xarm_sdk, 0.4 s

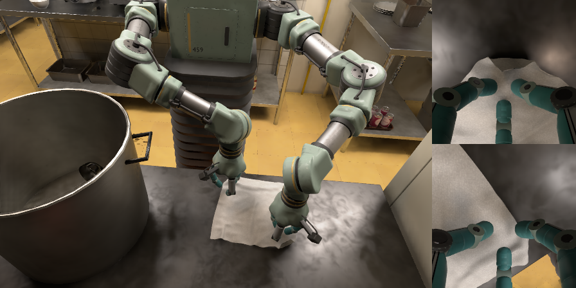R 465 91 40, 0 0 -100, -96 -26 0, 28, tips 0 -22 146, 19 11 146, -19 11 146. L 585 246 22, 0 1 -100, 88 -48 0, 19, tips 0 18 147, 15 -9 147, -15 -9 147. Camera 960 82 693, -72 -4 -70, -9 100 3
right.set_servo_cartesian([465.0, 90.9, 39.8, 179.9, 0.1, -74.7])
right.set_gripper_position(169)
right.move_thumb(0.0, -22.0, 146.4)
right.move_index(19.3, 11.3, 146.3)
right.move_middle(-19.0, 11.1, 146.5)
left.set_servo_cartesian([585.0, 246.0, 22.2, -179.8, -0.3, 61.1])
left.set_gripper_position(112)
left.move_thumb(0.0, 17.5, 146.5)
left.move_index(14.9, -8.6, 147.0)
left.move_middle(-14.9, -8.9, 146.9)

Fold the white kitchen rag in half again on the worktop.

right.set_servo_cartesian([470.1, 88.4, 10.3, 180.0, -0.3, -77.8])
right.set_gripper_position(171)
right.move_thumb(0.0, -22.1, 146.4)
right.move_index(19.4, 11.5, 146.4)
right.move_middle(-19.2, 11.4, 146.5)
left.set_servo_cartesian([587.5, 247.4, 15.5, -179.9, -0.3, 61.1])
left.set_gripper_position(114)
left.move_thumb(0.0, 18.1, 146.3)
left.move_index(14.9, -8.4, 147.0)
left.move_middle(-14.8, -8.8, 146.5)
